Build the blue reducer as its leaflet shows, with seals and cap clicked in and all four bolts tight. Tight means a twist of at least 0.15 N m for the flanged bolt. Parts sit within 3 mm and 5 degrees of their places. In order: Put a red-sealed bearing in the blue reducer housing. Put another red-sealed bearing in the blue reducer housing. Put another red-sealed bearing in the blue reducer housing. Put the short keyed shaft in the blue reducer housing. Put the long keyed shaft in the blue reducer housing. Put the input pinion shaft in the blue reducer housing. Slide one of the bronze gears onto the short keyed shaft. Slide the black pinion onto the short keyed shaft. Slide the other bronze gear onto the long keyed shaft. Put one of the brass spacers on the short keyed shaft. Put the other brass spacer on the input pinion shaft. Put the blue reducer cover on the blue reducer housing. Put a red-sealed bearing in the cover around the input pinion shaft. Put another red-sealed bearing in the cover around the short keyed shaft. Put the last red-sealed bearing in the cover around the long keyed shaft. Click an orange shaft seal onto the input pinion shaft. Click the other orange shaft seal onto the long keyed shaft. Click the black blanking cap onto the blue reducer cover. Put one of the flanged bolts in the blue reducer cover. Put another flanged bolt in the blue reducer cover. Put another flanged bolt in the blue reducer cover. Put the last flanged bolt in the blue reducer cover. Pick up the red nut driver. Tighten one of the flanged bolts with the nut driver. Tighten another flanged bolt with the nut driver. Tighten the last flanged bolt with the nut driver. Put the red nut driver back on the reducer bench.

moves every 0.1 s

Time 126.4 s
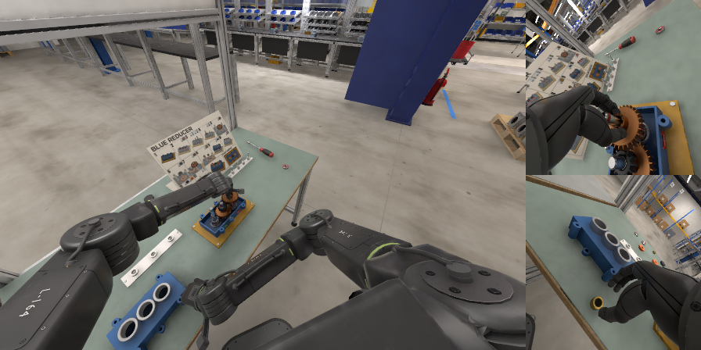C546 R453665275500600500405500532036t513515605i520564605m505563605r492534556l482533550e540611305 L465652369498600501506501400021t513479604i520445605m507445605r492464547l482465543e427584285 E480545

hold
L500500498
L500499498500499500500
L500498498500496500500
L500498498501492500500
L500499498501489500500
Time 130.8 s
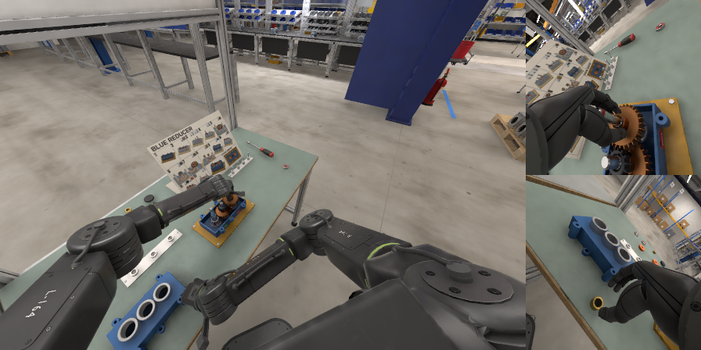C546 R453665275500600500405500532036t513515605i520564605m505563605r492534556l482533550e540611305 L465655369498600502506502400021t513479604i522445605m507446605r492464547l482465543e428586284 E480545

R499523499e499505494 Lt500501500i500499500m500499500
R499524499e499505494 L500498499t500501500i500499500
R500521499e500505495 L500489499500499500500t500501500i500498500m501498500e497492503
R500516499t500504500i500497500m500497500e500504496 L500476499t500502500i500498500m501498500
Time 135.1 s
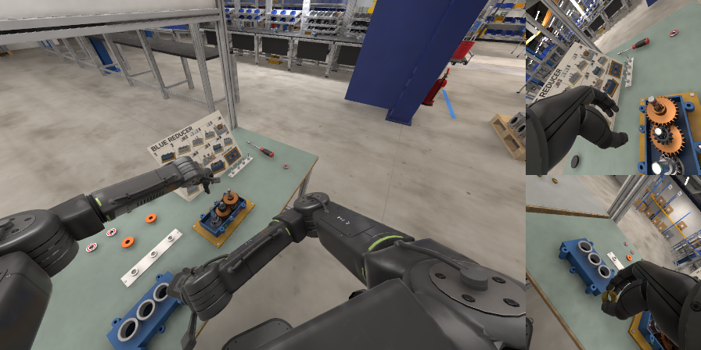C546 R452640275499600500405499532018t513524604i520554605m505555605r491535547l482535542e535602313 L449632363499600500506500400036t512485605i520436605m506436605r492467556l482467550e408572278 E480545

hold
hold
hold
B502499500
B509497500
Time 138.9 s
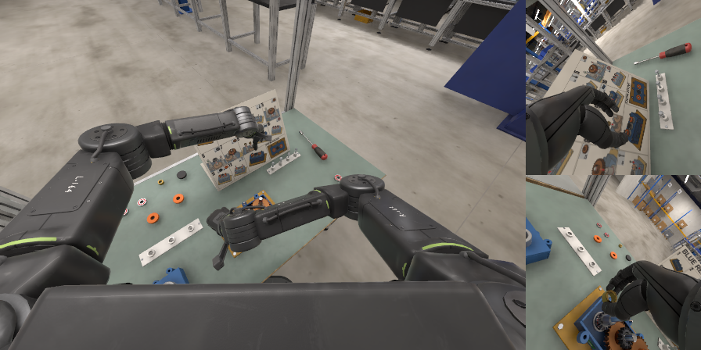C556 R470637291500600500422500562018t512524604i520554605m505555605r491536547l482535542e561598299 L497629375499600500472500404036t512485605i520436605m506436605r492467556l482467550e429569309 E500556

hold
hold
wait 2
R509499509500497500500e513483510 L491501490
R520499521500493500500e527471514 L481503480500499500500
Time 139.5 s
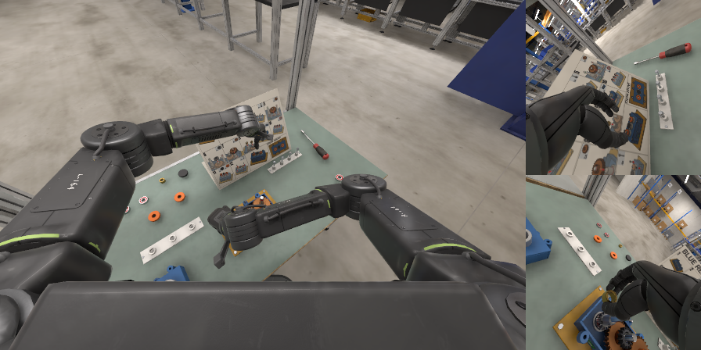C556 R471637292500600500421500562018t512524604i520554605m505555605r491536547l482535542e562597299 L497629374499600500471500404036t512485605i520436605m506436605r492467556l482467550e429569310 E500556

R532499535500488500500e545465513 L467506468
R540500544500485500500e554468505 L458509459500498500500
R541504545500485500500 L452510454
R536509540500487501500 L450510451500498500500
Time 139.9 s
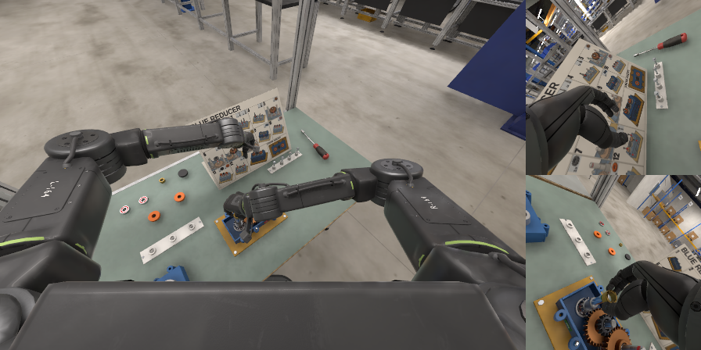C556 R482637304500600500413500549018t512524604i520554605m505555605r491536547l482535542e577586302 L485631363500600501473501404036t512485605i520436605m506436605r492467556l482467550e414570303 E500556

R525514528500490501500 L449510450499498500500
R514515516500493500500 L448510450499498500500
R506512506 L448511450499498500500e453497459
L448511450
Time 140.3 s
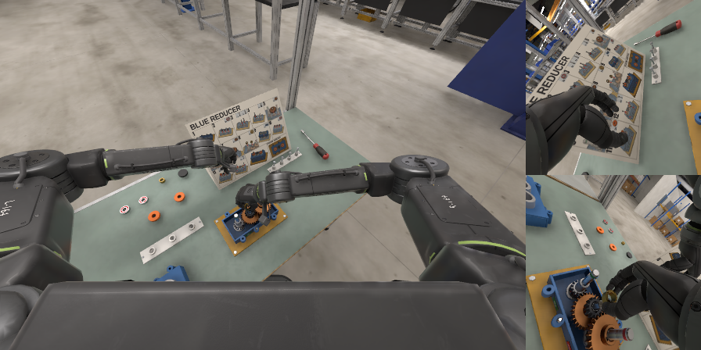C556 R488642312500600500409500541018t512524604i520554605m505555605r491536547l482535542e583583301 L468635347500600501475501403036t512485605i520436605m506436605r492467556l482467550e397570291 E500556

L447511452499498500500
L445511455
L442512464499498500500
L438513473499498500500
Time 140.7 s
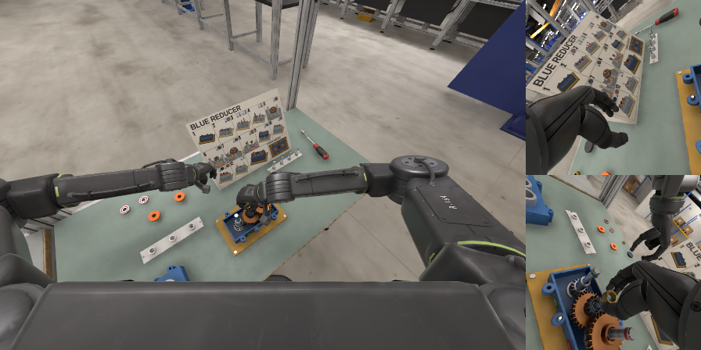C556 R489642312500600500409500541018t512524604i520554605m505555605r491536547l482535542e584583301 L450639333500600501477501403036t512485605i520436605m506436605r492467556l482467550e383568275 E500556

L435514487499498500500
L433514500
L435513514500498501500
L437512525500498501500e496491493
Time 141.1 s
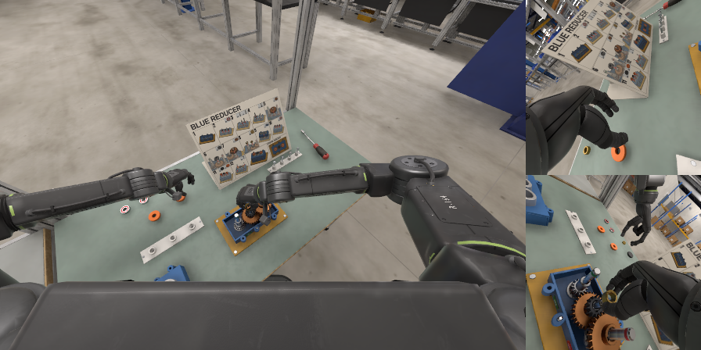C556 R489642313500600500409500541018t512524604i520554605m505555605r491536547l482535542e584583301 L429644332500600500479500402036t512485605i520436605m506436605r492467556l482467550e377564262 E500556

L440511532500497500500e500493503
L441511536e503494511
L442511537
L442511537501498501500
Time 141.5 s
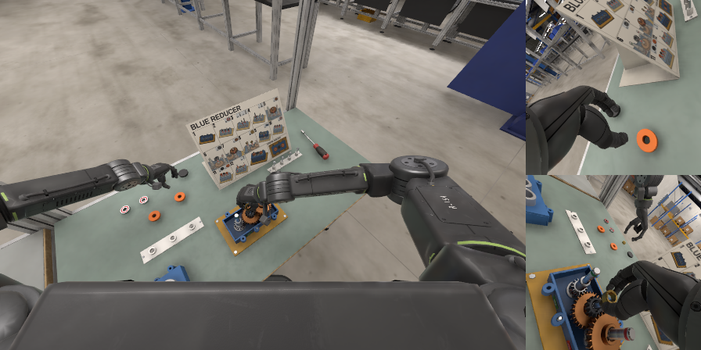C556 R489643312500600500409500541018t512524604i520554605m505555605r491536547l482535542e584583301 L409648343501600499481499402036t512485605i520436605m506436605r492467556l482467550e377563264 E500556

L443512537501498501500
L445514536501497501500
L452518532
L463523526
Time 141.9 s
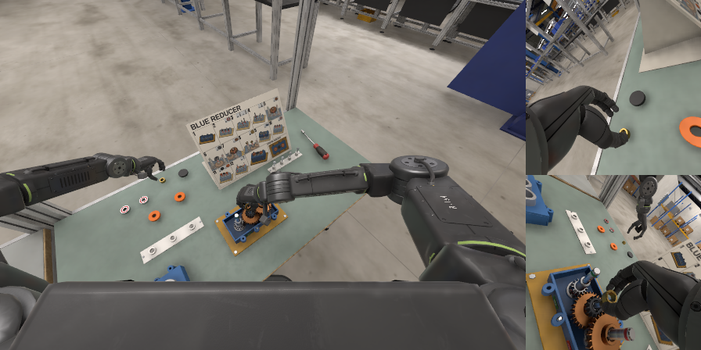C556 R489642312500600500409500541018t512524604i520554605m505555605r491536547l482535542e584583301 L393652353501600499483499402036t512485605i520436605m506436605r492467556l482467550e382565272 E500556

L478524515501499501500
L490521506
L498514500
L501507499
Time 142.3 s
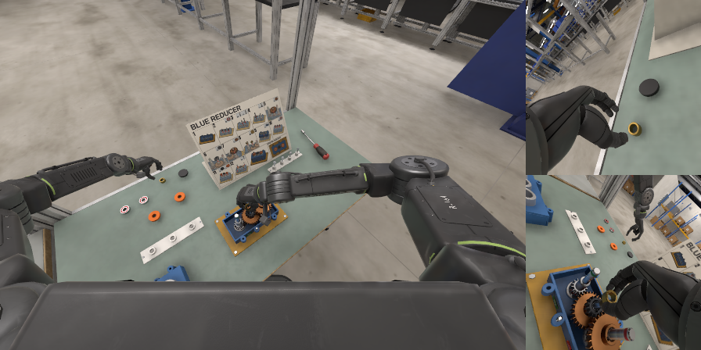C556 R489642312500600500409500541018t512524604i520554605m505555605r491536547l482535542e584583301 L385660359500600500484500401036t512485605i520436605m506436605r492467556l482467550e386573276 E500556

hold
Rt502510498
hold
hold
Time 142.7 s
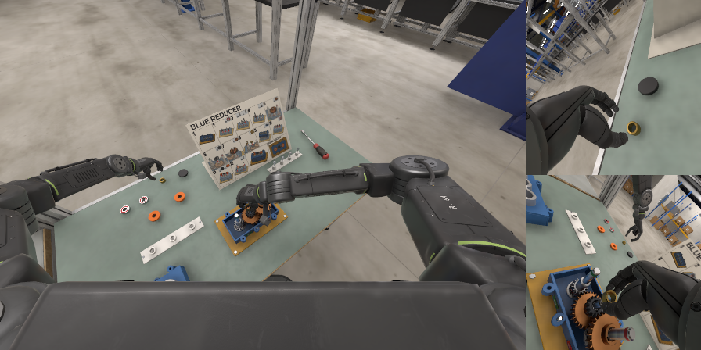C556 R489642312500600500409500541018t513524605i520554605m505555605r491536547l482535542e584583301 L385661359500600500484500401036t512485605i520436605m506436605r492467556l482467550e386573276 E500556

hold
hold
R502499499 L503498498
hold
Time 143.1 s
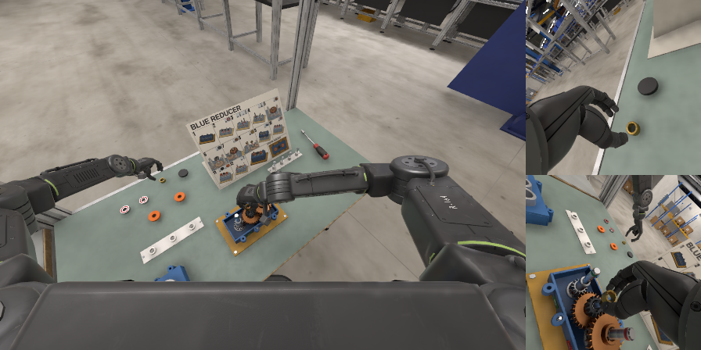C556 R489642312500600500409500541018t513524605i520554605m505554605r491536547l482535542e584583301 L385661359500600500484500401036t512485605i520436605m506436605r492467556l482467550e386573276 E500556

hold
R502500498
Rt500510497
hold
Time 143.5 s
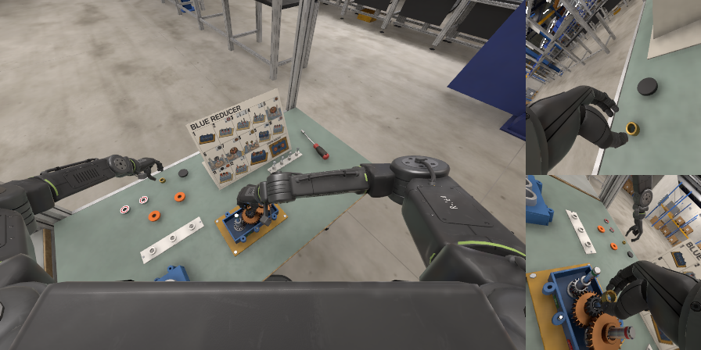C556 R489643312500600500409500541018t513524605i520554605m505554605r491536547l482535542e584583301 L385661359500600500484500401036t512485605i520436605m506436605r492467556l482467550e386573276 E500556

R501499499
R502502499
R503506499501500500500
R504509498501500499500
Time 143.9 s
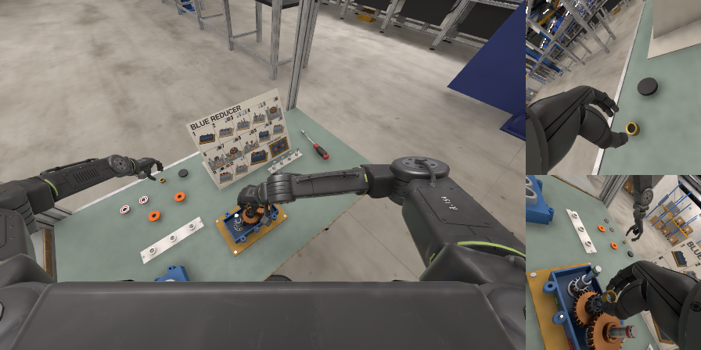C556 R490644312500600500409500541018t513524604i520554605m505554605r491536547l482535542e584584300 L385661359500600500484500401036t512485605i520436605m506436605r492467556l482467550e386573276 E500556

R503509498
R502507499
R501506499
R501505499
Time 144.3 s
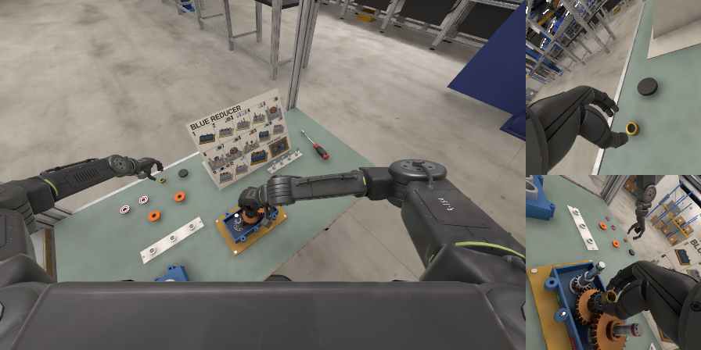C556 R490646312501600501409501541018t513524604i520554605m505554605r491536547l482535542e584585300 L385661359500600500484500401036t512485605i520436605m506436605r492467556l482467550e386573276 E500556

hold
hold
hold
hold
R501506499
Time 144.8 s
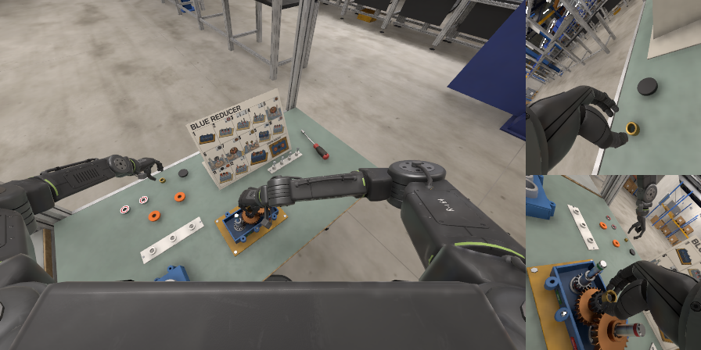C556 R490647312501600501409501541018t513524604i520554605m505554605r491536547l482535542e584586300 L385661359500600500484500401036t512485605i520436605m506436605r492467556l482467550e386573276 E500556

R501512498
R501513498t499510498i500496499
R501510498
hold
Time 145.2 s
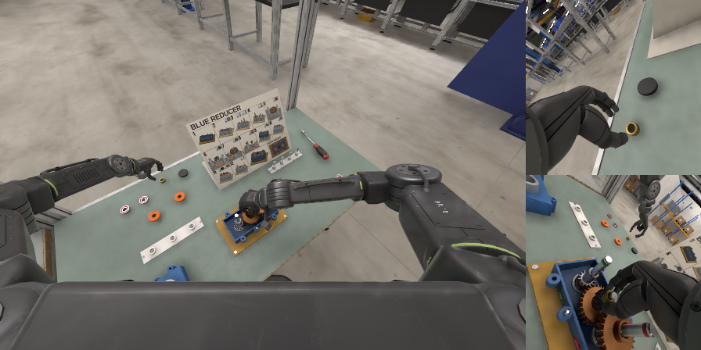C556 R490651312501600501409501541018t512524605i520554605m505555605r491536547l482535542e584588299 L385661359500600500484500401036t512485605i520436605m506436605r492467556l482467550e386573276 E500556

hold
hold
hold
Rt501505499i500498500m500497499 L503507498
R501499499500501500500t501500500i500499500m500499500 L504515497501499500500
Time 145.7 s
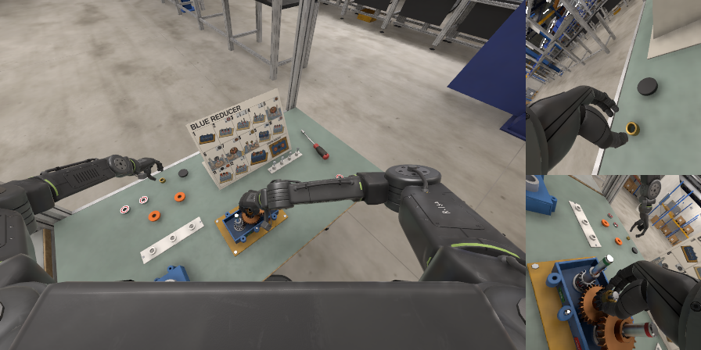C556 R490651312501600501409501541018t512524605i520554605m505555605r491536547l482535542e584588299 L385661359500600500484500401036t512485605i520436605m506436605r492467556l482467550e386573276 E500556

Rt500499500i500501500m500501500 L504522497
R501497499500500500500t499500500i500500499m500499500 L504524497
R501487499t499500500i500501500m500500499 L502521498
R503475498t500499500i500502500m500501500e505484506 L502516498t500497500i500503500m500503500
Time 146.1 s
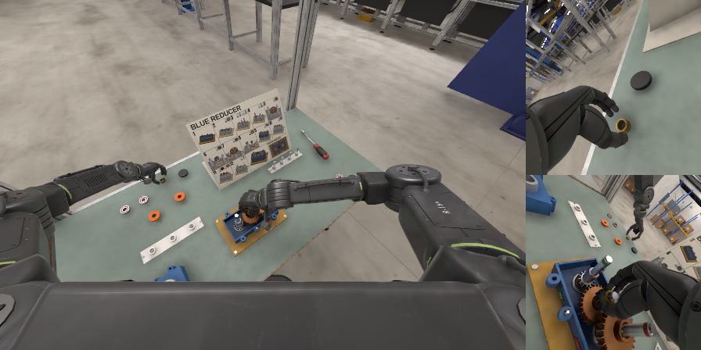C556 R490650312501600501409501541021t511522605i521555605m505556605r491536547l482535542e584588299 L386669358500600500485500401036t512485605i520436605m506436605r492467556l482467550e389580277 E500556

R510470492t501492499i500507500m500508499r500500501l500500501e513482503 L501509499t500491500i500508500m500509500
R521474485t501487499i500513500m500514500r500499504l500499503e522484497 L501504499t500488500i500512500m500512500
R536489478500500501500t501484499i499517500m500516500r500497504l501498505e535491484 Lt500497500i500501500m500501500
R549503476t500484500i499517500m500516500r500499505l500499503 Lt501492498i499503499m499503499r500500498l500500499
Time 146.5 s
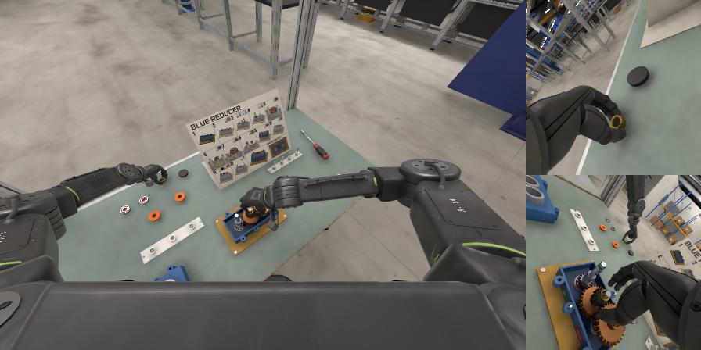C556 R495642309501600501409500541046t512511604i520568605m505569605r491535550l482534545e590583298 L386672358500600500485500401021t512478605i520445605m506445606r492467556l482467550e390582277 E500556

R559515485t500489500m500509500l501498503 Lt501488497i499504499m499505498l500500498
R562520499i500505500r500501503l501499503 Lt501487497i499506499m500507498r500500497l501500498
R559521511499500500500r500500502 Li499506499l501499498
R551518518 Lm500506498r500500498l501499498
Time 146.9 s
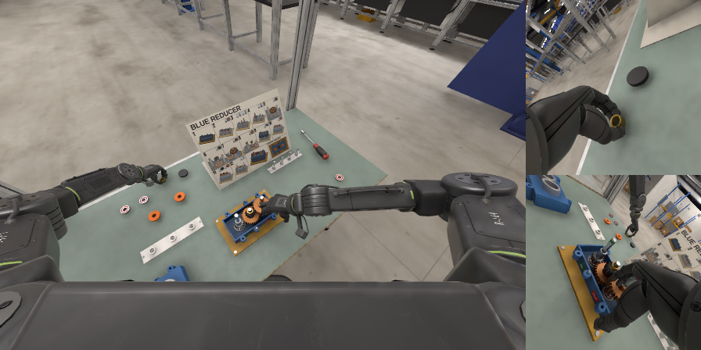C556 R514648307500600501409500541066t512500604i520579605m505578605r491535554l482533549e605580287 L386672358500600500485500401018t513475604i520445605m505445605r492467553l483467548e390583278 E500556

R538513518499500500500r500499501l500500501 Lr500500498l500500498
R526508514 L501499499r500500498l500500498
R514504508 L501497499
R507502504 L501493499r500500498l500500498
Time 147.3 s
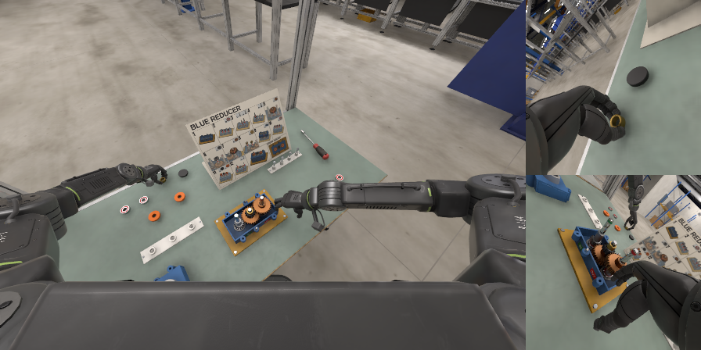C556 R524651312500600500409500541067t512499604i520579605m505578605r492534555l482533550e610576284 L386672358500600500485500401018t513476605i520445605m505445605r492467551l482467545e390582277 E500556

R503501501500500500500 L501486499
L501479499
L501477498r500499498l500499499
L500479498
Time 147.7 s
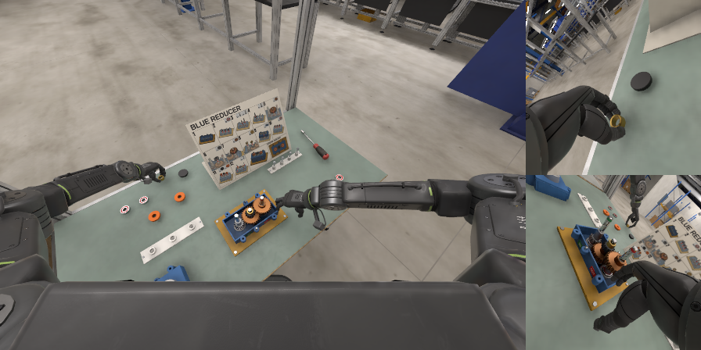C556 R525652312500600500409500541067t512499604i520579605m505578605r492534555l482533550e611575284 L386667358500600501485501401018t513476605i520445605m505445605r492466549l482466544e388578276 E500556

L501485498
R500499499
Lr499499499l500499499
hold
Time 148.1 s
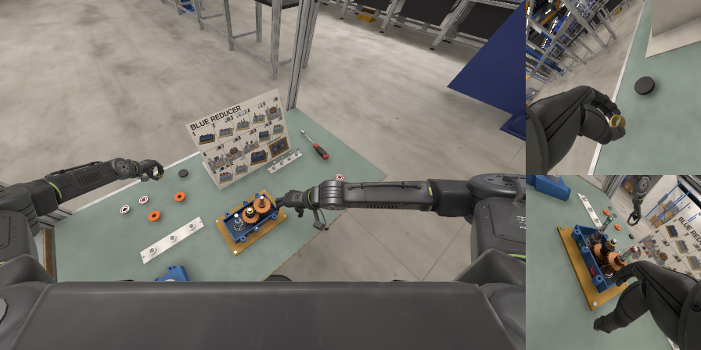C556 R525652312500600500409500541067t512499604i520579605m505578605r492534555l482533550e611575284 L386663358500600501485501401018t513476605i520445605m505445605r492465547l482465543e386575276 E500556

hold
R501490498 L510496493500504500500
R501481498e503487502 L520492488500509500500e493489495
R501477498 L533488480500516500500e490485491
